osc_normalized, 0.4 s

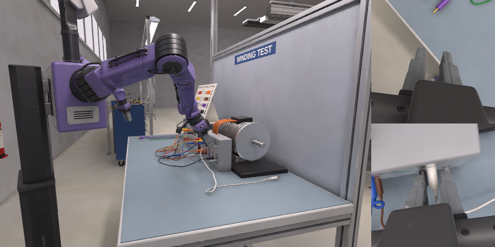R 533 -318 118, 46 -20 -87, -39 -92 0, 22. L 465 467 166, 33 10 -94, 30 -96 0, 22. Base. Camera -116 -993 351, 60 79 -14, 80 -61 -1

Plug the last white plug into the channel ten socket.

[-0.220, 0.093, 0.235, 0.000, 0.000, 0.000, 0.53, 0.023, 0.025, 0.005, 0.000, 0.000, 0.000, 0.53, 0.000, 0.000, 0.000]
